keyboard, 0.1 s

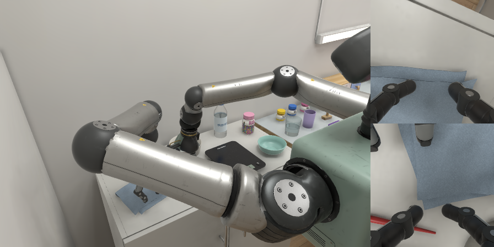R -40 653 843, -16 99 6, -70 -15 70, 21, tips 0 -20 145, 23 102 129, 0 19 146, -23 102 129. L -152 658 696, -3 100 -3, -70 -4 -71, 36, tips 0 28 145, 23 -103 129, 0 -26 147, -23 -102 129. Camera 1510, -3 49 87, 100 5 0

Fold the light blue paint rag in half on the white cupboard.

R> a3 f9 w3 x1 L> a1 f6 s1
